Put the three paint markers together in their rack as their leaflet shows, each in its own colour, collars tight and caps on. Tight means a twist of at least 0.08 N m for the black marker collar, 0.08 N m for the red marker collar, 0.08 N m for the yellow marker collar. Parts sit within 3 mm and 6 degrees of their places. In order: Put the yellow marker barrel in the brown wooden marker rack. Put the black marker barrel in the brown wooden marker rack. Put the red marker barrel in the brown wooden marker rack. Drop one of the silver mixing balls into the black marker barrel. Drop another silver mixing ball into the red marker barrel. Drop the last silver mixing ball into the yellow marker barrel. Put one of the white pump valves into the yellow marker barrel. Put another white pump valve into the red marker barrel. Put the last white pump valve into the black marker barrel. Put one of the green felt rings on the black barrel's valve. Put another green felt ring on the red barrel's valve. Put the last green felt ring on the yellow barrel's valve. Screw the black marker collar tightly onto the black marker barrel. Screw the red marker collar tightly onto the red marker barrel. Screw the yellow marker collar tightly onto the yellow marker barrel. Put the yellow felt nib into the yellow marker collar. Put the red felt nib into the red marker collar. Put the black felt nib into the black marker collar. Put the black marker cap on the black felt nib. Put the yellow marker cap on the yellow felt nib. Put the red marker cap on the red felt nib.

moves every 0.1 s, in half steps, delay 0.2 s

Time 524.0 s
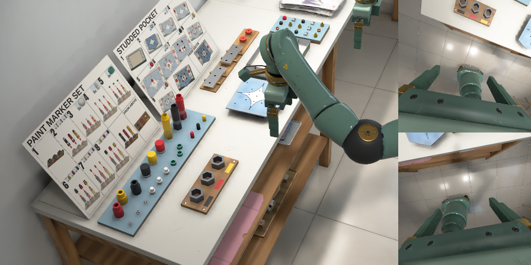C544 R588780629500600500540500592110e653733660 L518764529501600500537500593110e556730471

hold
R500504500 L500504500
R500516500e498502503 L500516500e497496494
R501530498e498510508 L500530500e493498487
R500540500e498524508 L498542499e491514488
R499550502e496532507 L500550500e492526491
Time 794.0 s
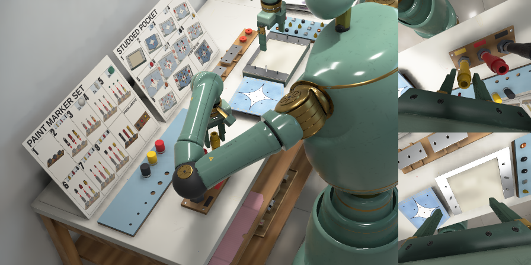C544 R524813678500600500558500582110e592758702 L472819567500600501422500438039e459778497

L501498498500394500500
L500498500500396500500
L500498500500396500500
L500498500500396500500
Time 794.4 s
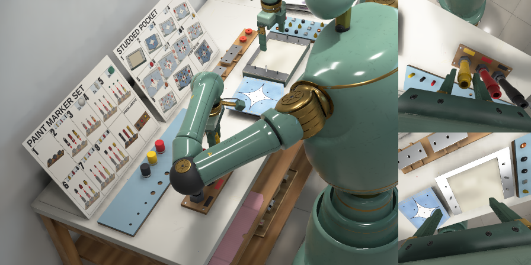C544 R524813678500600500558500582110e592758702 L472819567500600500492500400039e459774497

L501500498500396500500
L501500498500396500500e498492499
L500498500500396500500
L500498500500396500500
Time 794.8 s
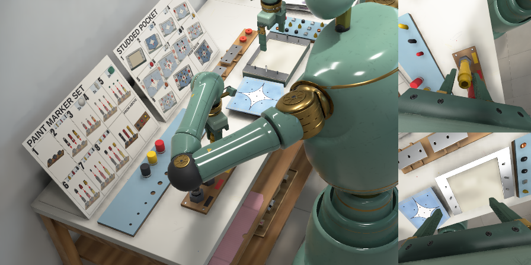C544 R524813678500600500558500582110e592758702 L472819567499600500566501425039e458770496

L500498500500394500500
L501500498500396500500
L501500498500396500500
L501498498500396500500
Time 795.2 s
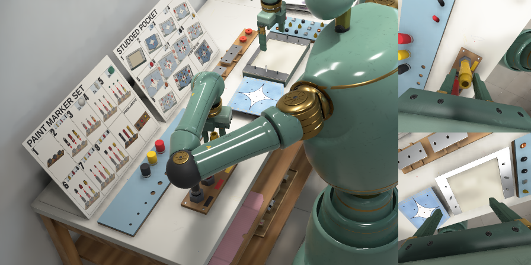C544 R524813678500600500558500582110e592758703 L472819567499600500600501496039e458767496

L502498501500394500500
L502498501500394500500
L500498500501396498500
L500498500500396500500
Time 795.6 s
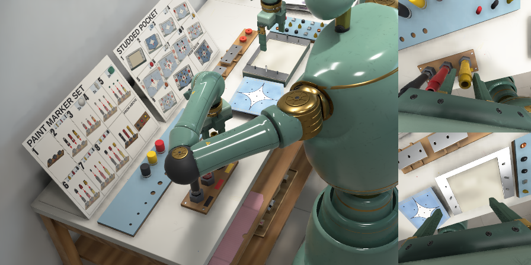C544 R524813678500600500558500582110e592758703 L472819567500600499572501569039e457764497

L501500498500396500500
L503500499500398500500
L503498499500418500500
L500498500500442500500
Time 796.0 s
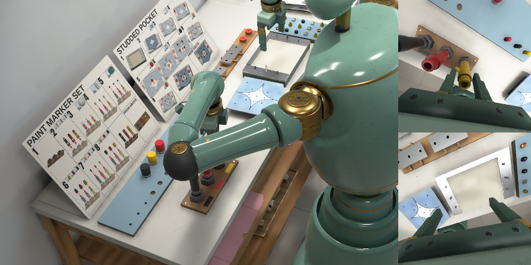C544 R524813678500600500558500582110e592758703 L472819567501600499501501600039e457761497

L500498500500468500500
hold
hold
L500500500502500501495
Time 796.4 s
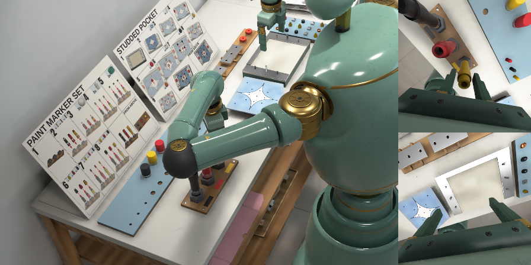C544 R524813678500600500558500582110e592758703 L472818567501600499473501596039e457760497

hold
L501500498500500500495
hold
L503498499500500500495
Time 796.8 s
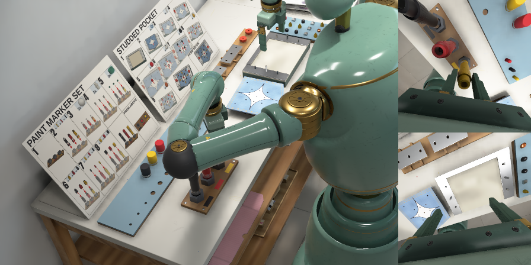C544 R524813678500600500558500582110e592758703 L472819567500600500473500596029e457760497

hold
L500500500500500500495
hold
hold
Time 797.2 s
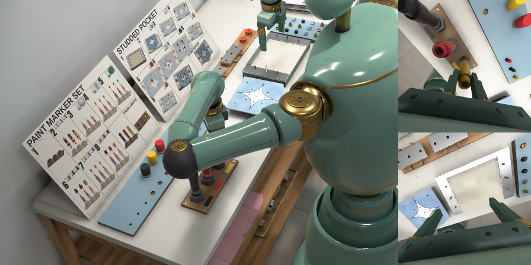C544 R524813678500600500558500582110e592758703 L472819567500600500473500596028e457760497

L501498498500522500500
L501498498500546500500
L503500499500570500500
L501500498500588500500
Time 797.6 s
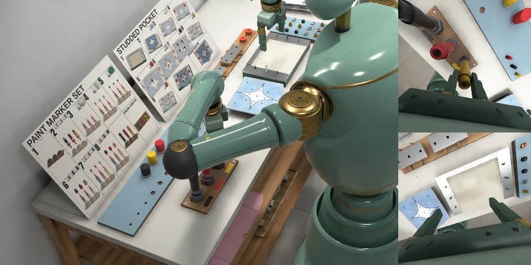C544 R524813678500600500558500582110e592758703 L472818567500600500490500599028e457760496

L501500498498596499500
L500500500498598499500
L500500500500598500500
L501500498500598500500
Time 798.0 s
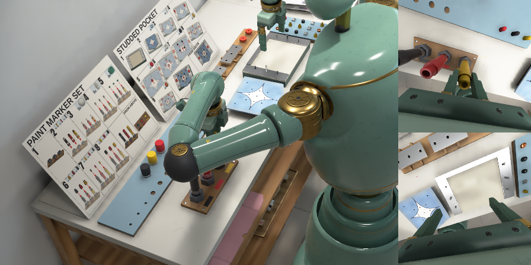C544 R524813678500600500558500582110e592758703 L472819567501600499557500582028e457763496

L501500498499598502500
L500500500499598502500
L500500500499596502500
L500500500500598500500
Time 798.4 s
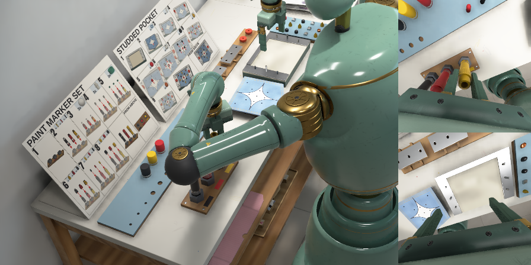C544 R524813678500600500558500582110e592758703 L472819568500600499598500520028e457766496

L498498499500598500500
L500498500501598503500e504520500
L501500498501598503500
L500500500500600500500
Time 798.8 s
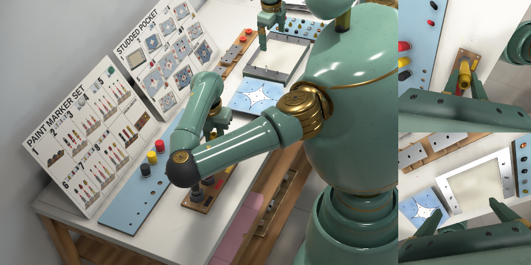C544 R524813678500600500558500582110e593758702 L472819567500600500586500448028e458769496

L500500500500598500500
L500500500500598500500
L501500498502596501500
L501500498502596501500
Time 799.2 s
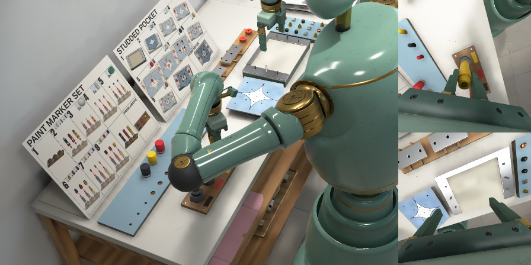C544 R524813678500600500558500582110e593758702 L472819567500600500526500403028e458772497

L500500500499596502500
L500500500499598502500
L500498500500598500500
L501498498500598500500e503524502
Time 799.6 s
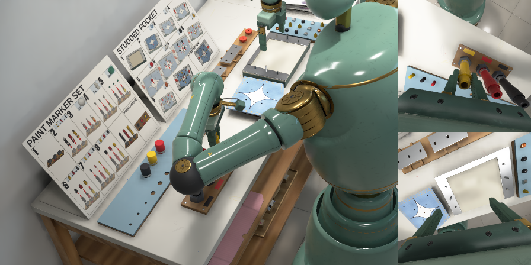C544 R524813678500600500558500582110e593758702 L472819567500600500453500412028e459776497

L501500498502596501500e505528503
L500500500500598500500
L500500500500598500500
L500500500500598500500
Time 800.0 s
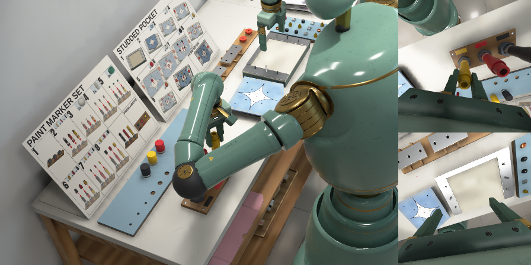C544 R524813678500600500558500582110e592758702 L472819567501600501406501467028e460781498

L501500498500598500500
L501500498500594500500
L500500500500576500500e508524507
L500500500500556500500e506520506
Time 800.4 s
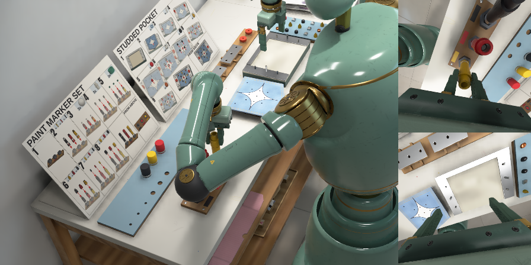C544 R524813678500600500558500582110e592758702 L472819567501600500408501540028e461785499

L501500498499530502500e502510504
hold
L500498500500500500500
hold
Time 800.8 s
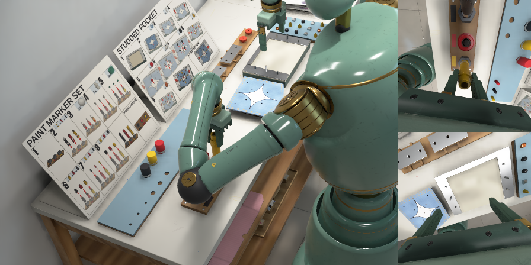C544 R524813678500600500558500582110e593758702 L472819567501600500422501563028e462788500

hold
hold
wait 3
L501500498500500500514
L501500498500500500511
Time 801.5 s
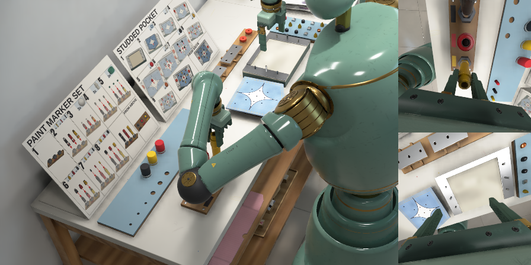C544 R524813678500600500558500582110e592758702 L472819567501600500422501562028e462788500

hold
hold
hold
hold
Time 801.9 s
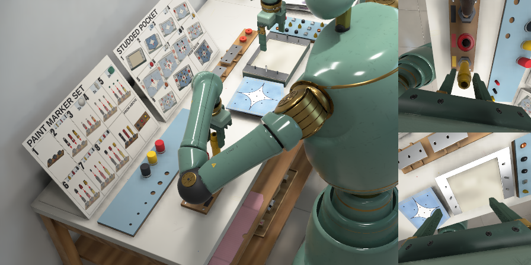C544 R524813678500600500558500582110e592758702 L472819567501600500422501562039e462788500

L502498501502478501500
L502498501500452500500
L501500498500426500500
L500500500500404500500
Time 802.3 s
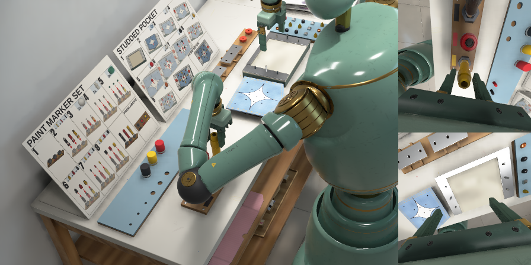C544 R524813678500600500558500582110e592758702 L472819567501600500412501548039e461786499

L500498500500396500500
L500498500500394500500
L501498498500396500500e496482495
L501498498500396500500e498484496
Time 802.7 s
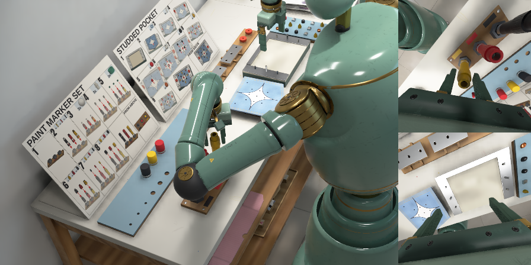C544 R524813678500600500558500582110e592758702 L472819567501600501404501473039e460780498

L500498500500396500500
L500498500500396500500
L500500500500396500500
L500500500500396500500
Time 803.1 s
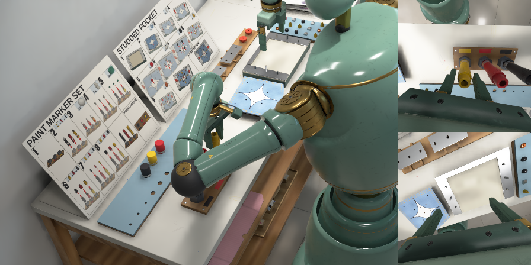C544 R524813678500600500558500582110e592758702 L472819567500600501453501412039e459776497

L502498501500396500500
L503498499500394500500
L501498498500396500500
L501500498500396500500
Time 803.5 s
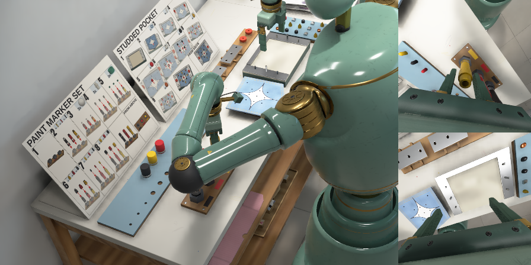C544 R524813678500600500558500582110e592758702 L472819567500600501532501405039e458772496

L501500498500396500500
L501498498500396500500
L500498500498396499500
L500500500500396500500
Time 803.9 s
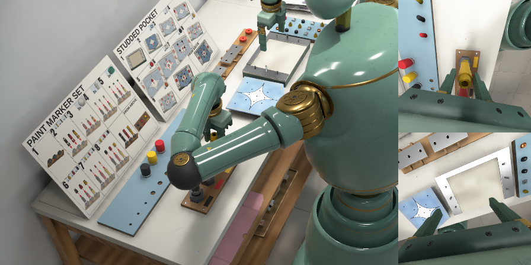C544 R524813678500600500558500582110e592758702 L472819567499600500590501457039e458768496

L500500500500394500500
L501498498500394500500
L501498498500396500500
L502498501500396500500
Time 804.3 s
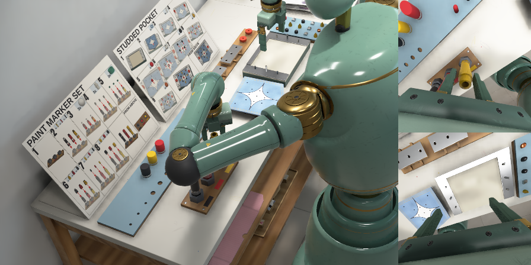C544 R524813678500600500558500582110e592758702 L472819567499600499593501535039e457765496

L502498501500394500500
L503500499500394500500
L501500498500394500500
L501498498502400501500e501496498
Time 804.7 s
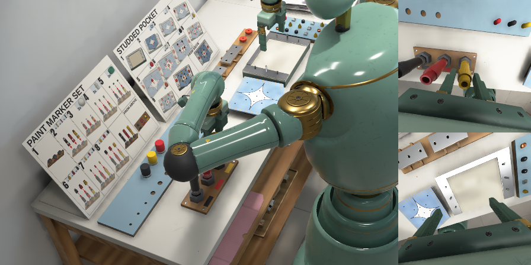C544 R524813678500600500558500582110e592758702 L472819567500600499539501592039e457762497

L500498500502418501500
L500500500501442498500
L500500500500468500500
hold
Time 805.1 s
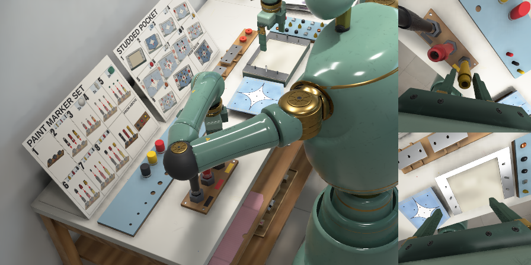C544 R524813678500600500558500582110e592758702 L472819567501600500477500597039e457761497

L503498499
hold
L500498500500500500495
hold
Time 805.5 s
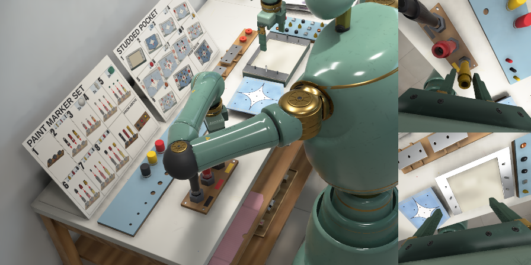C544 R524813678500600500558500582110e592758702 L472819567500600499473501596039e457760497

L500500500500500500495
hold
L503500499500502500495
hold
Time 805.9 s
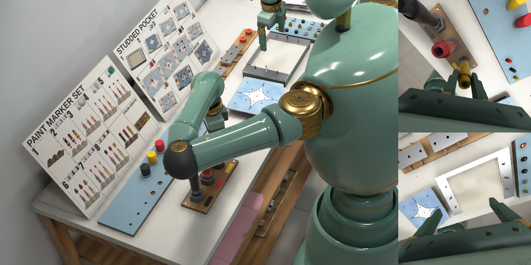C544 R524813678500600500558500582110e592758702 L472819567500600499473501596029e457760497

L501498498500500500495
hold
hold
hold
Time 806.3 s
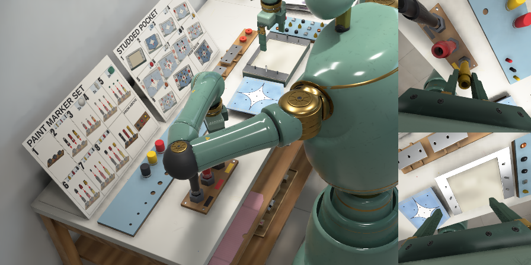C544 R524813678500600500558500582110e592758702 L472819567500600500473500596028e457760497

L500500500500520500500
L500500500500546500500
L501498498500570500500
L501498498500588500500
L501500498498596499500
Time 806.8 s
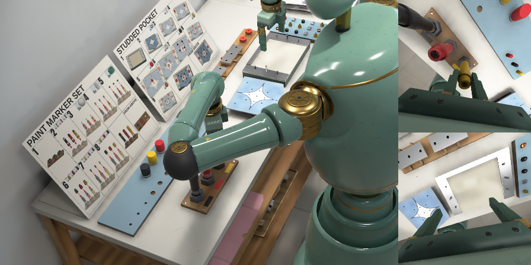C544 R524813678500600500558500582110e592758702 L472819567500600500497500600028e457762496

L501500498498598499500
L501500498500598500500
L501500498499598502500
L501500498499598502500
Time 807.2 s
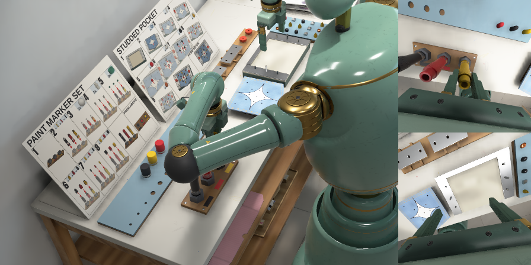C544 R524813678500600500558500582110e593758702 L472819567501600500565500576028e458764496

L500500500497598501500
L500500500499598502500
L501500498500598500500
L501500498500598500500
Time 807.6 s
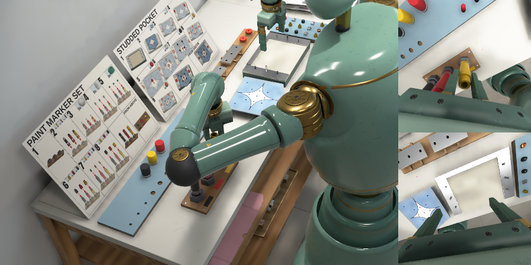C544 R524813678500600500558500582110e592758702 L472819568500600499599500511028e458767496

L501500498499598502500
L500500500499600502500
L500498500500598500500
L500498500500598500500
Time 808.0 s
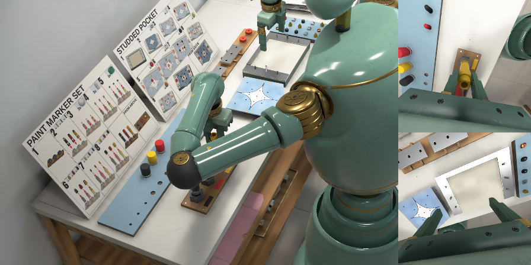C544 R524813678500600500558500582110e592758702 L472819567499600500580500440028e458770496

L500500500500598500500
L500500500502598501500
L501500498502598501500
L501500498502596501500e503522502
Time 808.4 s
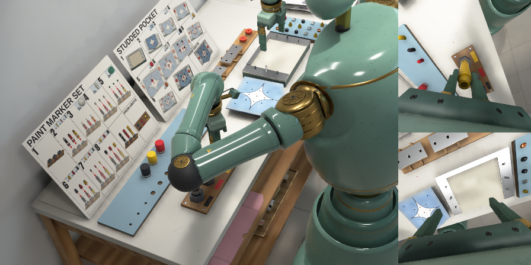C544 R524813678500600500558500582110e592758702 L472819567500600500517500401028e458773496

L500500500500598500500e504524505
L500498500499600502500e504520505
L501498498501596503500e504518505
L501500498502596501500
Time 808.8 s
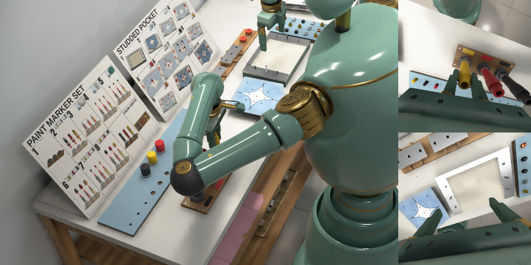C544 R524813678500600500558500582110e593758702 L472819567500600500445501416028e459777497

L500500500500598500500
L500500500500598500500
L500500500500600500500
L500500500500598500500
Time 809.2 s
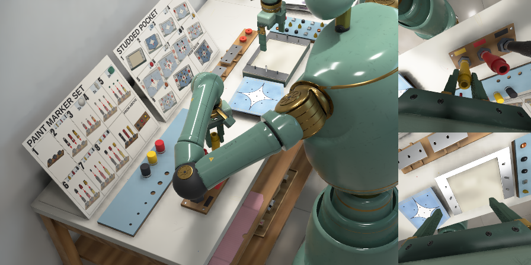C544 R524813678500600500558500582110e592758702 L472819567501600501403501477028e460782498

L500500500500594500500e507528508
L500500500499576502500
L501500498499554502500
L501500498500528500500
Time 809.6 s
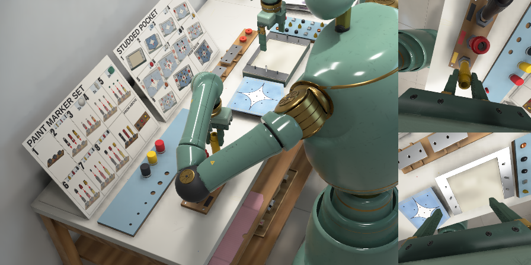C544 R524813678500600500558500582110e592758702 L472819567501600500411501546028e461787499

L500498500500510500500
hold
hold
hold
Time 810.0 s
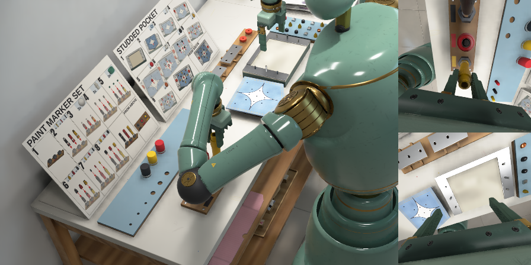C544 R524813678500600500558500582110e592758702 L472819567501600500422501563028e461787500

hold
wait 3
L501500498500500500515
L501500498500500500511
hold
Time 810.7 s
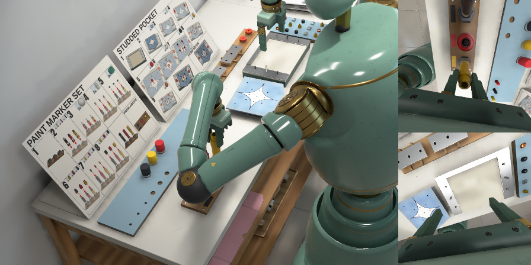C544 R524813678500600500558500582110e592758702 L472819567501600500422501563036e462787500

hold
hold
hold
L500498500500478500500
L500498500500452500500
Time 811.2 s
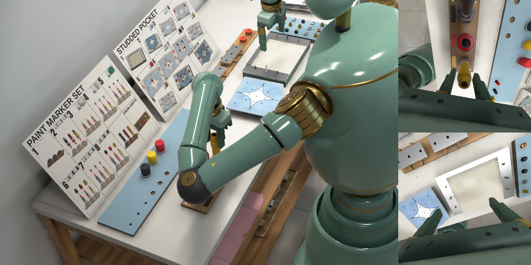C544 R524813678500600500558500582110e592758702 L472819567501600500422501563039e462787500

L500498500502428501500
L503500499500408500500
L501500498500398500500e496480495
L500498500500398500500e496482495
